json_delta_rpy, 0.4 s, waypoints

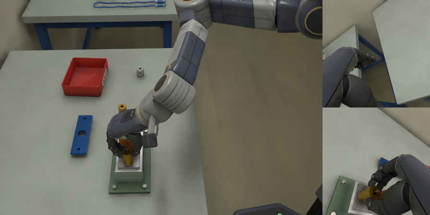R 545 -129 118, 0 0 -100, 93 -37 0, 16, tips 15 28 124, 24 59 125, 6 58 125, -10 41 57, -21 40 52. L 413 303 276, 0 0 -100, -100 0 0, 96, tips 15 12 123, 21 -106 124, 4 -106 125, -13 -107 122, -28 -104 102. Base. Camera 540 359 760, -12 -69 -71, -98 18 -1

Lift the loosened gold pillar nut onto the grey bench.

{"right": {"position": {"x": -0.7, "y": 0.8, "z": -1.6}, "rotation": {"roll": 0.3, "pitch": 0.3, "yaw": 44.1}, "grip": 0.02, "thumb": {"thumb_x": 2.2, "thumb_y": 25.6, "thumb_z": -8.9}, "index": {"index_x": -2.9, "index_y": -11.9, "index_z": -5.0}, "middle": {"middle_x": -0.4, "middle_y": -13.5, "middle_z": -7.0}, "ring": {"ring_x": -1.0, "ring_y": 1.4, "ring_z": -1.4}, "little": {"little_x": -0.2, "little_y": 1.5, "little_z": -1.5}}, "left": {"position": {"x": -0.3, "y": -0.9, "z": 0.3}}, "base": {"forward": 0.2, "left": 0.1, "turn_left": 0.0}}
